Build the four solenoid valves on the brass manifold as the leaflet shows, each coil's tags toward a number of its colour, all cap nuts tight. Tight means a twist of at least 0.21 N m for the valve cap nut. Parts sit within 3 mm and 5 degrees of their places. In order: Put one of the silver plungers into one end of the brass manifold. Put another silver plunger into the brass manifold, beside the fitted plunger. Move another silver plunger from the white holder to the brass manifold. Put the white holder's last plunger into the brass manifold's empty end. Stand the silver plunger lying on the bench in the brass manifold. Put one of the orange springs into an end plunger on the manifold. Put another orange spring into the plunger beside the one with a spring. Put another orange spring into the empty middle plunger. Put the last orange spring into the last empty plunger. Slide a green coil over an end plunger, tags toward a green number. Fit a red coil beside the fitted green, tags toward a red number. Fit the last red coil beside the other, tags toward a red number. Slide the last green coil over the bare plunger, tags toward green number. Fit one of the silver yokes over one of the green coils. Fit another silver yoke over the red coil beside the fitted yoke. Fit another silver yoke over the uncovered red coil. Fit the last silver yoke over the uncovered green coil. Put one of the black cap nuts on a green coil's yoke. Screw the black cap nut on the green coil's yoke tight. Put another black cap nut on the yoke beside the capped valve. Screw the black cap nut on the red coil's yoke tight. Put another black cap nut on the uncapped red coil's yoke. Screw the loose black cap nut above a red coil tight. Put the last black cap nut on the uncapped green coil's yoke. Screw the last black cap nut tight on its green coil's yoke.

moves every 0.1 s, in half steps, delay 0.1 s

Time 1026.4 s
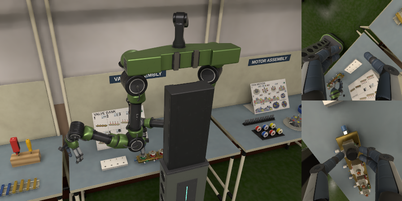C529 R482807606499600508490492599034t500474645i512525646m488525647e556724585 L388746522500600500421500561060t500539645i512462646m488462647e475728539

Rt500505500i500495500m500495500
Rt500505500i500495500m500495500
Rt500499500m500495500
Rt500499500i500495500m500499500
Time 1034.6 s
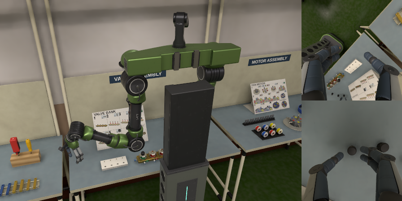C529 R540813706510598518585501447040t500471645i512528646m488528647e571719613 L388746522500600500421500561060t500539645i512462646m488462647e475728539

R502530504
R502536504
R503530502
R503522500
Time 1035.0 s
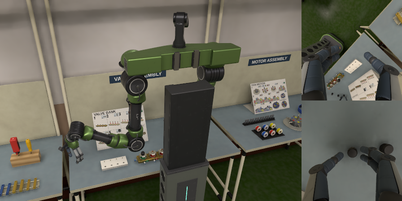C529 R540817707510598518585501447040t500471645i512528646m488528647e570717617 L388746522500600500421500561060t500539645i512462646m488462647e475728539

R502516497
hold
hold
hold
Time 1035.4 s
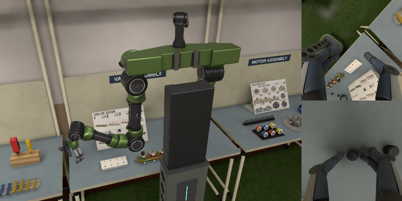C529 R540820707510598518585501447040t500471645i512528646m488528647e568714621 L388746522500600500421500561060t500539645i512462646m488462647e475728539

hold
Rt500504500i500496500m500496500
Rm500495500
Rt500505500i500496500
Rt500504500i500496500m500495500
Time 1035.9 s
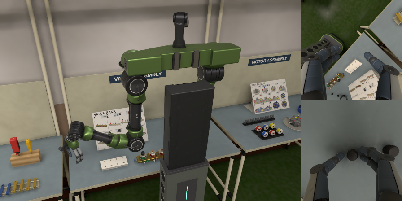C529 R540821707511598518585501447035t500474645i512526646m488527647e568714621 L388746522500600500421500561060t500539645i512462646m488462647e475728539

Rt500504500i500496500m500495500
Rt500504500i500496500m500495500
Rt500504500i500496500m500495500
Rt500504500i500496500m500495500
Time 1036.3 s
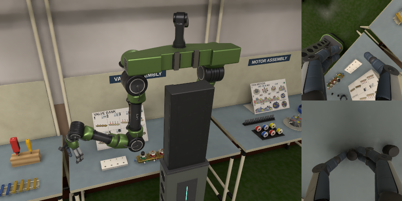C529 R540821707511598518585501447026t500479645i512521646m488522646e568714621 L388746522500600500421500561060t500539645i512462646m488462647e475728539

Rt500504500i500496500
Rt500501500i500499500m500499500
Rt500508497i500494498m500494498
Rt500516493i500488496m500488496
Rt500521490i500484494m500484494
